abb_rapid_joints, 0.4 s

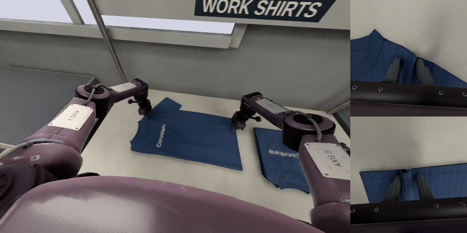R joints 73 20 -114 32 -59 15 19, 607 -302 14, 0 0 -100, -100 -1 0, 31. L joints 74 25 -112 38 -59 12 20, 598 317 14, 1 0 -100, 100 1 1, 31. Torso joints 819. Base. Head 11 54. Camera 128 14 721, 57 11 -81, 19 -98 0
T_ROB_R: MoveAbsJ [73.5,20.3,-114.3,32.3,-59.4,15.2,19.1], vmax, fine, tool0;
T_ROB_R: g_MoveTo 31.2;
T_ROB_L: MoveAbsJ [73.7,24.8,-112.2,37.7,-59.1,12.3,19.7], vmax, fine, tool0;
T_ROB_L: g_MoveTo 31.2;
Set_torso [819.4];
Set_base [0.0,0.0,0.0];
Set_head [11.0,54.0];

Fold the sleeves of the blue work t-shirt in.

T_ROB_R: MoveAbsJ [73.6,22.5,-113.2,36.3,-59.0,13.0,20.0], vmax, fine, tool0;
T_ROB_R: g_MoveTo 25.3;
T_ROB_L: MoveAbsJ [73.7,26.3,-111.7,40.1,-59.0,11.2,20.2], vmax, fine, tool0;
T_ROB_L: g_MoveTo 25.2;
